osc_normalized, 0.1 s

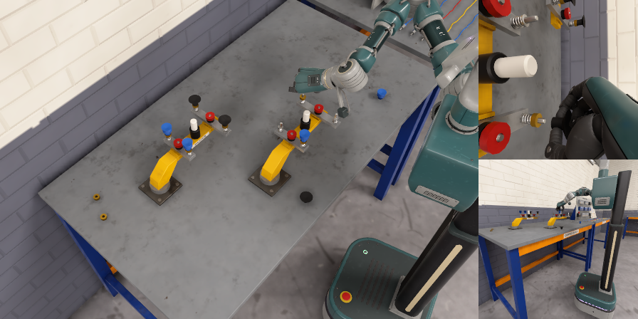R 506 -137 1024, 34 -52 -79, 85 52 3, 4, tips 17 31 106, 19 57 108, 7 44 66, -10 42 59, -21 41 53. Base. Camera 151 895 2155, 29 -50 -82, -88 -48 -2

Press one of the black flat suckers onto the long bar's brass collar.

[0.005, 0.000, -0.016, 0.008, -0.013, 0.000, 0.96, 0.000, 0.000, 0.000, 0.000, 0.000, 0.000, 0.000, 0.000, 0.000, 0.000, 0.000, 0.000, 0.000, 0.000, 0.000, 0.000, 0.000, 0.000]
